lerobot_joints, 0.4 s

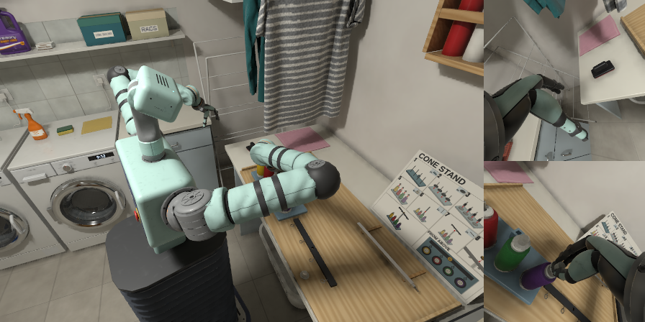R joints 100 51 -92 123 90 -100 142, 445 -89 179, 0 0 -100, 98 -22 0, 9, tips 12 28 104, 20 48 105, 6 50 104. L joints 28 127 -37 128 88 -47 78, 382 443 227, 0 0 -100, -94 -34 1, 81, tips 13 10 103, 18 -89 104, 3 -90 105. Torso joints 298. Base. Camera -52 -673 861, 38 70 -60, 86 -51 -6
{"right_j1.pos": 100.4, "right_j2.pos": 50.5, "right_j3.pos": -91.5, "right_j4.pos": 123.2, "right_j5.pos": 90.0, "right_j6.pos": -99.9, "right_j7.pos": 142.4, "right_grip.pos": 11, "right_thumb_x.pos": 12.1, "right_thumb_y.pos": 27.6, "right_thumb_z.pos": 104.2, "right_index_x.pos": 20.1, "right_index_y.pos": 47.7, "right_index_z.pos": 105.2, "right_middle_x.pos": 5.7, "right_middle_y.pos": 50.0, "right_middle_z.pos": 104.4, "left_j1.pos": 28.4, "left_j2.pos": 126.6, "left_j3.pos": -37.3, "left_j4.pos": 128.4, "left_j5.pos": 88.5, "left_j6.pos": -46.9, "left_j7.pos": 78.5, "left_grip.pos": 100, "left_thumb_x.pos": 12.7, "left_thumb_y.pos": 10.4, "left_thumb_z.pos": 103.3, "left_index_x.pos": 17.8, "left_index_y.pos": -89.0, "left_index_z.pos": 104.3, "left_middle_x.pos": 3.4, "left_middle_y.pos": -89.5, "left_middle_z.pos": 105.2, "t1.pos": 297.7, "forward.pos": 0.0, "left.pos": 0.0, "turn_left.pos": 0.0}

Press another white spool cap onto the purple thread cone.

{"right_j1.pos": 99.3, "right_j2.pos": 49.8, "right_j3.pos": -92.1, "right_j4.pos": 123.0, "right_j5.pos": 88.4, "right_j6.pos": -99.6, "right_j7.pos": 143.1, "right_grip.pos": 0, "right_thumb_x.pos": 13.1, "right_thumb_y.pos": 33.0, "right_thumb_z.pos": 102.9, "right_index_x.pos": 19.3, "right_index_y.pos": 44.6, "right_index_z.pos": 104.2, "right_middle_x.pos": 5.6, "right_middle_y.pos": 47.9, "right_middle_z.pos": 103.5, "left_j1.pos": 28.4, "left_j2.pos": 126.5, "left_j3.pos": -37.3, "left_j4.pos": 128.4, "left_j5.pos": 88.5, "left_j6.pos": -46.9, "left_j7.pos": 78.4, "left_grip.pos": 100, "left_thumb_x.pos": 12.7, "left_thumb_y.pos": 10.3, "left_thumb_z.pos": 103.3, "left_index_x.pos": 17.8, "left_index_y.pos": -89.0, "left_index_z.pos": 104.3, "left_middle_x.pos": 3.4, "left_middle_y.pos": -89.5, "left_middle_z.pos": 105.3, "t1.pos": 297.7, "forward.pos": 0.0, "left.pos": 0.0, "turn_left.pos": 0.0}
